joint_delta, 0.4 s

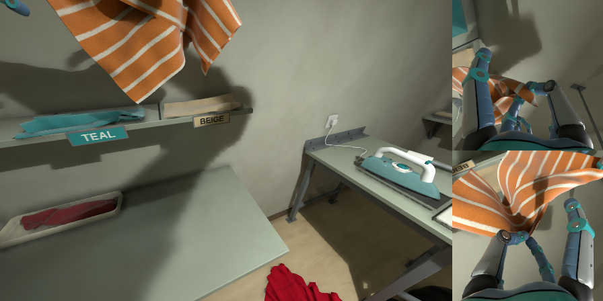R joints 77 55 -42 116 65 -67 41, 522 -92 1428, 68 52 -52, 41 32 86, 0, tips 0 -7 121, 76 0 122, 0 4 119, -76 0 122. L joints 35 -8 -15 135 -15 -85 -109, 491 111 1411, 98 -20 -8, 21 87 44, 0, tips 0 5 120, 75 0 122, 0 -3 119, -80 0 121. Torso joints 673. Base. Head -18 32. Camera 161 -28 1289, 81 -26 -53, -31 -95 0

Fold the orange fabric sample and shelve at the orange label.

R470514505507501532474500t500523481i501500499m500472475r500500500 L652490554458518319622500t500478482i500500500m500528473r496500497 B500500500 E500499
